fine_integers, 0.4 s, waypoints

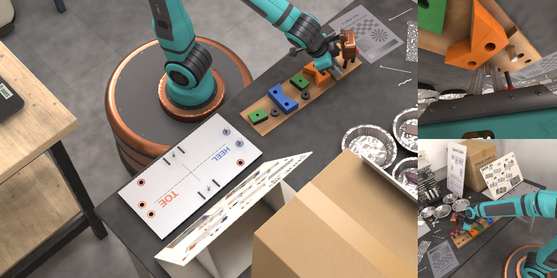R 572 89 37, 48 28 -83, -50 86 0, 20. Camera 861 -1051 1528, -29 42 -86, 85 52 -4
57204,8888,3690,-6685,24730,2018,1994

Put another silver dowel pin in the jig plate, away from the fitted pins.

57234,8892,4454,-6680,24728,2017,47
